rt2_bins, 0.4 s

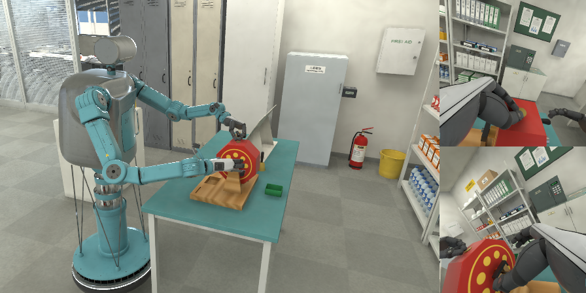R 638 -231 210, 29 91 -29, 96 -28 8, 80, tips 15 -1 124, 21 94 125, 4 94 125. L 673 -88 262, 3 -83 -56, -100 -3 -1, 0, tips 18 -37 123, 17 -52 122, 7 -44 72. Base. Camera 592 -1433 756, 0 93 -37, 100 2 4

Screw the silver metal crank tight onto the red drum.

0 127 128 129 146 136 116 42 128 128 128 128 128 128 128 128 128 128 128 128 128 128 128 246 128 128 128 128 128 128 128 128 128 128 128 128
